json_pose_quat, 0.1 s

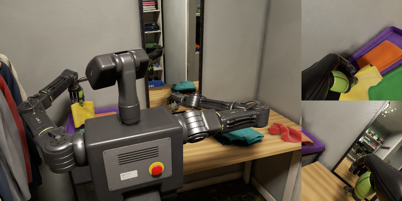R 532 -317 1013, 56 11 -82, 80 15 57, 39, tips 15 20 124, 21 74 125, 4 74 125, -13 75 121, -27 76 109. L 680 180 1060, -1 0 -100, -100 6 1, 0, tips 18 -40 124, 25 -54 125, 4 -51 126, -12 -44 120, -27 -49 109. Base. Camera -605 88 1580, 89 -22 -40, -27 -96 -6
{"right": {"position": [0.532, -0.317, 1.013], "rotation": [0.190, 0.608, 0.735, 0.234], "gripper": 0.039, "thumb": [0.015, 0.020, 0.124], "index": [0.021, 0.074, 0.125], "middle": [0.004, 0.074, 0.125], "ring": [-0.013, 0.075, 0.121], "little": [-0.027, 0.076, 0.109]}, "left": {"position": [0.680, 0.180, 1.060], "rotation": [0.005, 0.684, -0.729, -0.005], "gripper": 0.000, "thumb": [0.018, -0.040, 0.124], "index": [0.025, -0.054, 0.125], "middle": [0.004, -0.051, 0.126], "ring": [-0.012, -0.044, 0.120], "little": [-0.027, -0.049, 0.109]}, "base": [0.000, 0.000, 0.000]}

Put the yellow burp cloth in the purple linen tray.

{"right": {"position": [0.533, -0.318, 1.013], "thumb": [0.015, 0.019, 0.124], "index": [0.021, 0.073, 0.125]}, "left": {"position": [0.683, 0.179, 1.059], "rotation": [0.029, 0.683, -0.729, -0.034], "gripper": 0.001, "thumb": [0.020, -0.072, 0.107], "index": [0.019, -0.037, 0.117], "middle": [0.005, -0.039, 0.120]}}
